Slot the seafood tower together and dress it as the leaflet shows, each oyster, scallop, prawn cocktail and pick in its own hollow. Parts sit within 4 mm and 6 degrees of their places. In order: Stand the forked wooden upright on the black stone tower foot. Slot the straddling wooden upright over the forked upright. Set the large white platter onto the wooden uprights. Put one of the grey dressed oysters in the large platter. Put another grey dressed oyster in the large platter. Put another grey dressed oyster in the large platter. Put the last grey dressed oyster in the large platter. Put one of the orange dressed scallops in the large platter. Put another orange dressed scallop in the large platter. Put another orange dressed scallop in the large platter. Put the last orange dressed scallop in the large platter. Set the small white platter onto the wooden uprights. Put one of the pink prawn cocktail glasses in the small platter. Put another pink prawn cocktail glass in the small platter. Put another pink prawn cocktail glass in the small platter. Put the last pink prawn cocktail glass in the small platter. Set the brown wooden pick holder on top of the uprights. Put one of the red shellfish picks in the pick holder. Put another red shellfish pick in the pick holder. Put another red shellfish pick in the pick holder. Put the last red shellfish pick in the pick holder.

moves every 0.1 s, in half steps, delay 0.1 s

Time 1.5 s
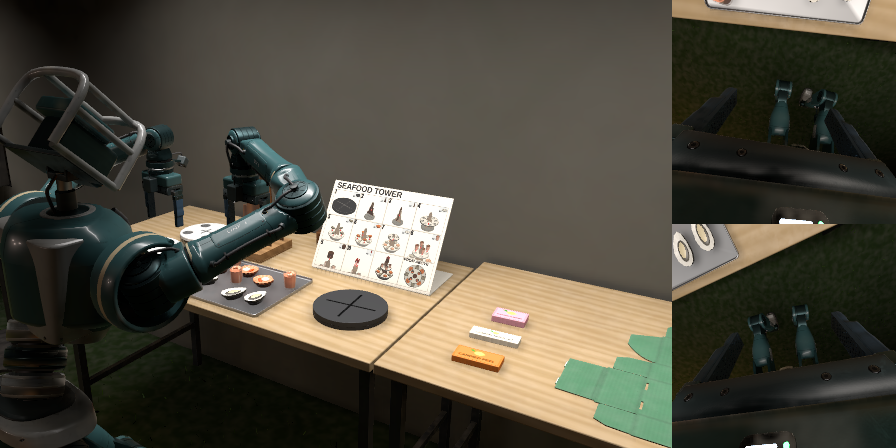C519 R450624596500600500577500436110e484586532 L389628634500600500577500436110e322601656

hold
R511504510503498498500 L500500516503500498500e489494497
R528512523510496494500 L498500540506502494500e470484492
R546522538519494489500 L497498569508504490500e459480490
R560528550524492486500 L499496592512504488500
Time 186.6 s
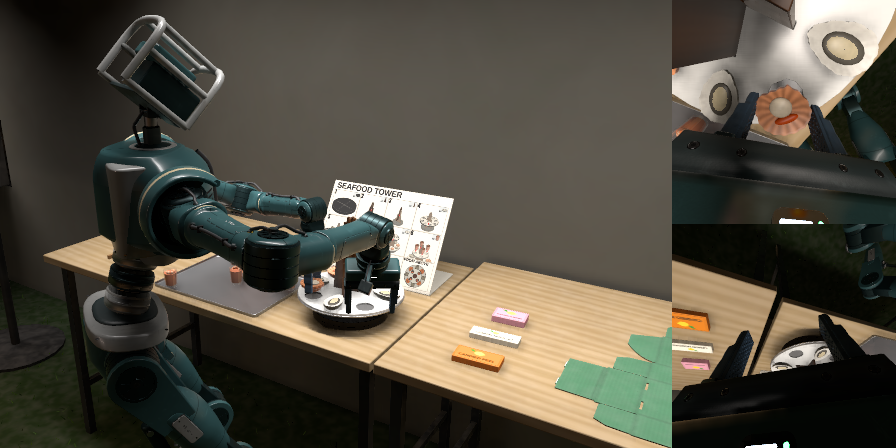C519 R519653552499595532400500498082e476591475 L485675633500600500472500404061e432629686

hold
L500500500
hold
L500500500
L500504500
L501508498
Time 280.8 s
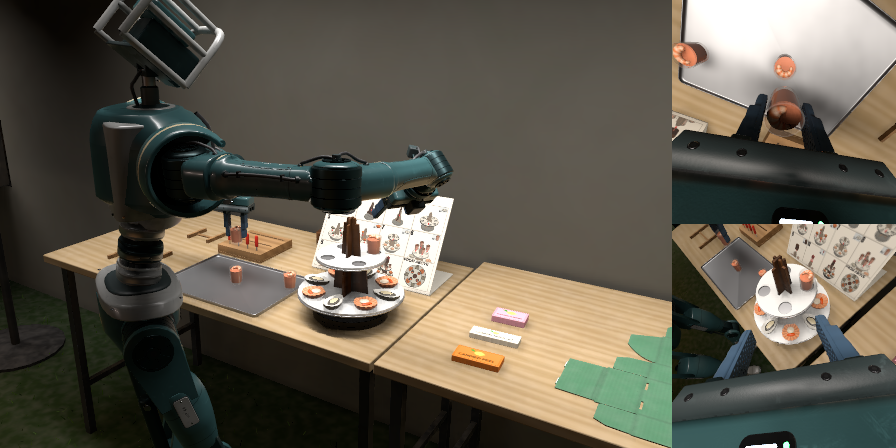C519 R532610599467565569590500544075e501568503 L427660695500600499404500530041e358577714

L574470479500476500500
L576472480500476500500
L577470478501474498500
L575468477501474498500
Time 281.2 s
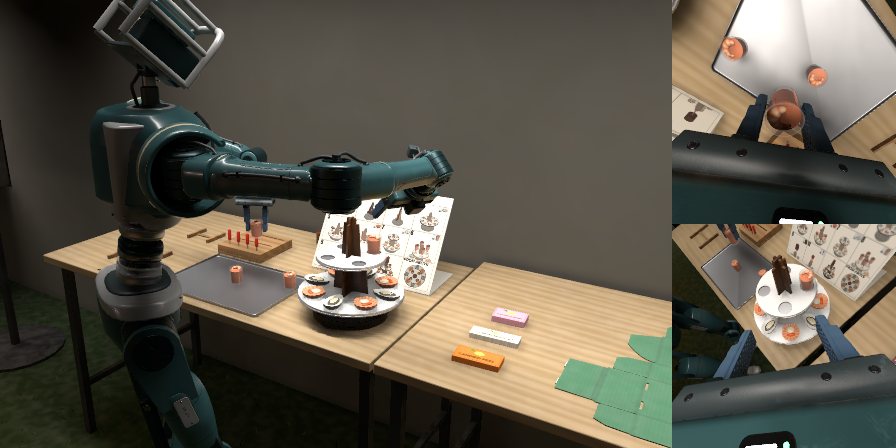C519 R532610599467565569590500543075e501568503 L443653690500600499401500511041e373582716

L575468477500474500500e578504501
L574472479500474500500
L577472481500474500500
L578472480500474500500
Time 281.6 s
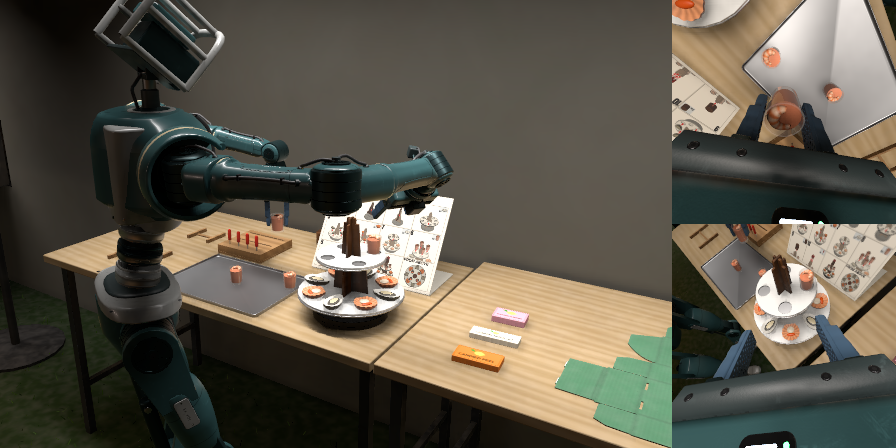C519 R532610599467565569590500543075e501569503 L459647685501600500400501491041e389583716

L577474478500476500500
L577476478500476500500
L572478475500474497500
L564482472501476498500
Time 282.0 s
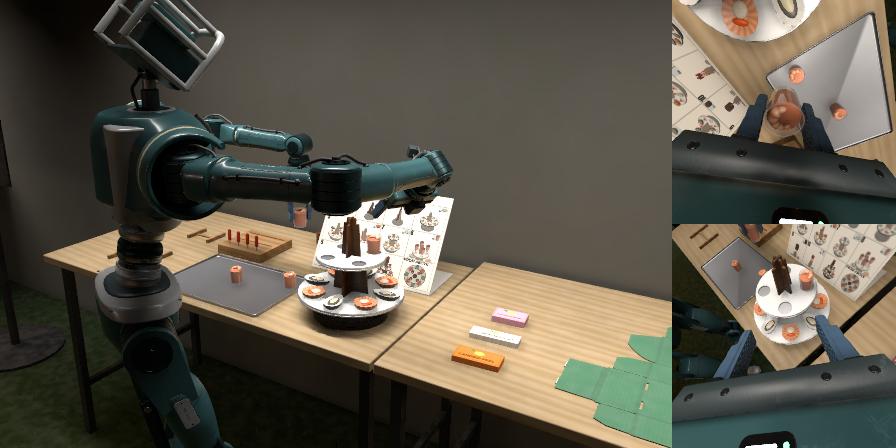C519 R532610599467565569590500543075e501569503 L476641680500600500404500472041e406584712

L557486472500480500500
L548492470500484500500
L542496468501486498500
L542498466501486498500e544496472
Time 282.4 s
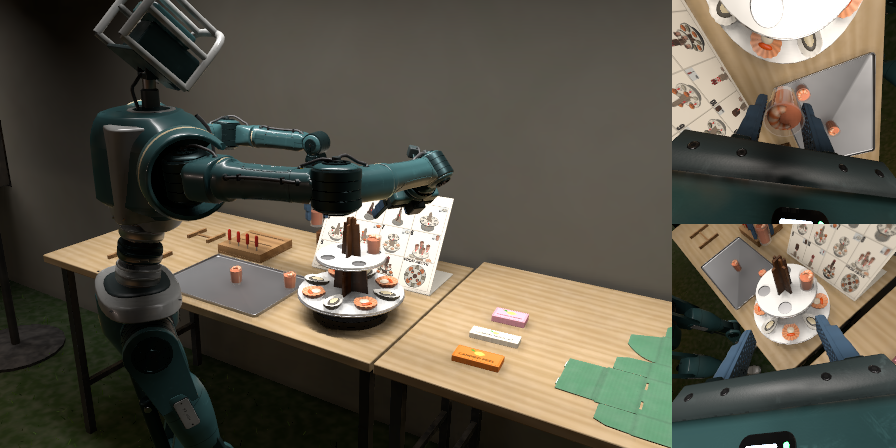C519 R532610599467565569590500544075e501569503 L488639674500600500409500458041e419584707

L540498465500486500500
L540500465498486499500
L540502465498486499500
L537504465500486500500
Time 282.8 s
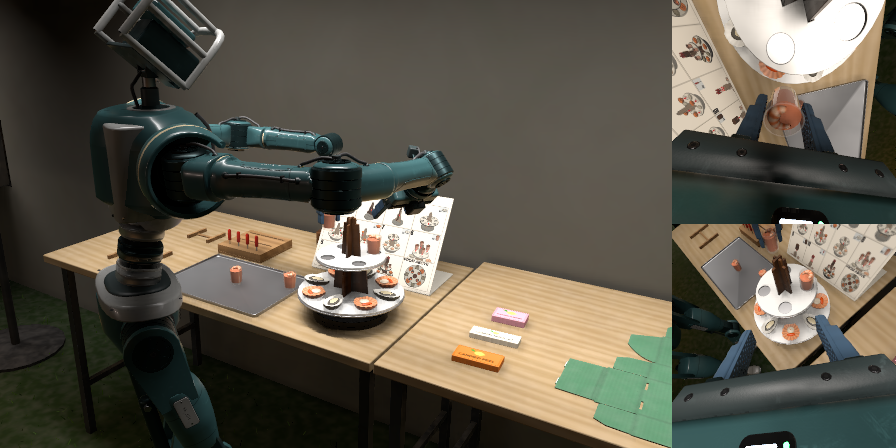C519 R532610599467565569590500544075e501569503 L497639666500600500414500448041e428584700

L532508472
L526512477
L520516482
L516516487
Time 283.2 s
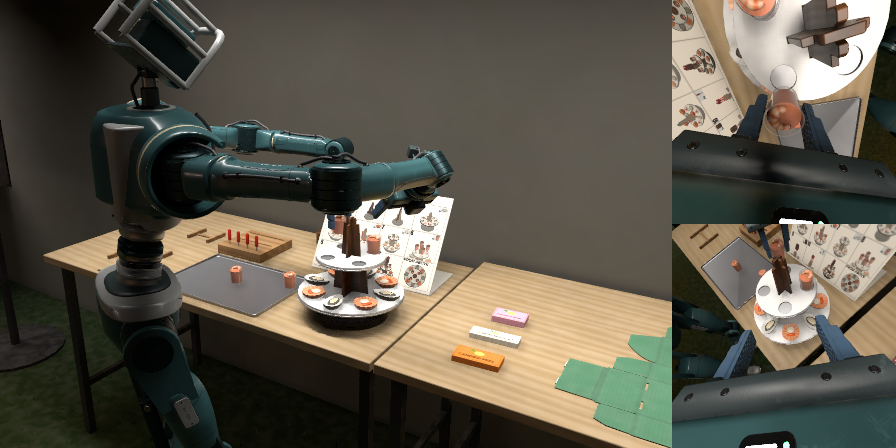C519 R532610599467565569590500544075e501569503 L503641660500600500417500444041e435585693

L513512492
L509508494
L505504496
hold
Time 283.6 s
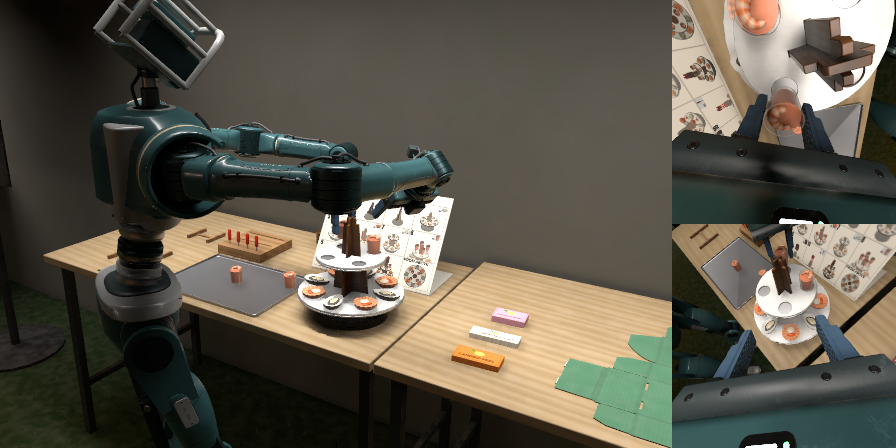C519 R532610599467565569590500544075e501569503 L506644658500600500417500444041e438586690

hold
L500508500
L501516498
L500518497
L500516497
